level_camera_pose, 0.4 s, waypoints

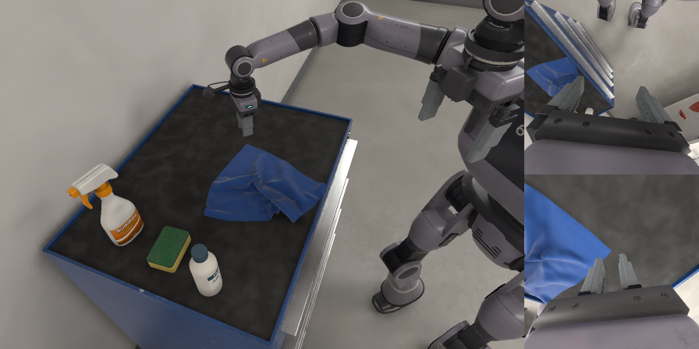R -68 658 762, 0 100 0, -36 0 93, 28. L 282 367 405, 0 100 0, 39 0 -92, 94. Camera 1595, -2 75 66, 100 3 0
R483664440500600500464500593028 L570592351500600500539500408094

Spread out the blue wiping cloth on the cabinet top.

R483677439500600500461500592028
